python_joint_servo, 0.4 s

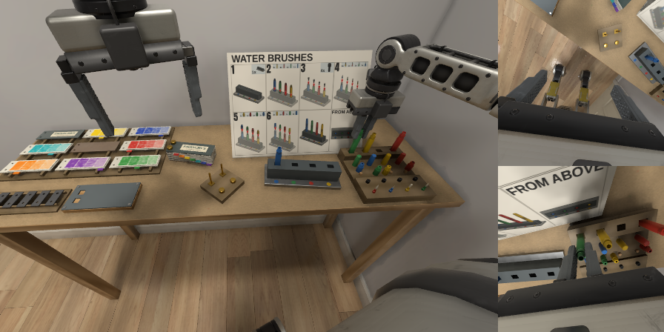R joints 70 77 -68 81 85 -92 24, 420 -513 103, 0 0 -100, -35 -94 0, 15. L joints 109 10 -80 84 108 -105 79, 403 -15 292, 0 0 -100, 0 -100 0, 110. Torso joints 371. Camera 114 -33 447, 65 -29 -71, -41 -91 0
right.servo_j([1.224, 1.348, -1.187, 1.420, 1.486, -1.605, 0.417])
right.gripper.move(0.015)
left.servo_j([1.895, 0.169, -1.392, 1.474, 1.877, -1.824, 1.375])
left.gripper.move(0.110)
torso.move(0.371)

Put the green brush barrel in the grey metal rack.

right.servo_j([1.319, 1.344, -1.207, 1.481, 1.501, -1.684, 0.493])
right.gripper.move(0.000)
left.servo_j([1.894, 0.170, -1.393, 1.476, 1.876, -1.822, 1.375])
torso.move(0.372)
